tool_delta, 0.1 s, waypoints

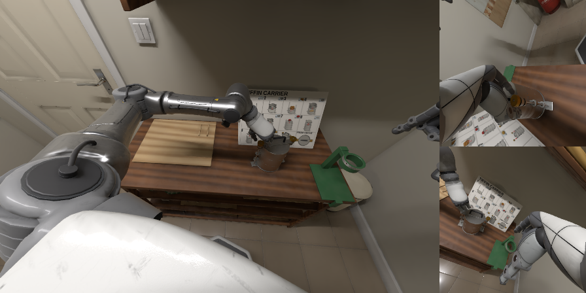R 401 237 186, 0 100 0, 18 0 98, 71, tips 9 -10 133, 16 108 136, 6 47 81, -11 43 73. L 175 479 408, 22 94 26, -76 0 65, 22, tips 14 -24 134, 16 -78 136, 6 -46 80, -11 -43 72. Base. Head 25 51. Camera 659, 0 78 63, 100 0 0

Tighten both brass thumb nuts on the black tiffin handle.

R504501501501503501501t500500500i501505499m500500501r500500498 L500500500500500500501t500500500i500501500m500500500r500500499 B501500500 E499499
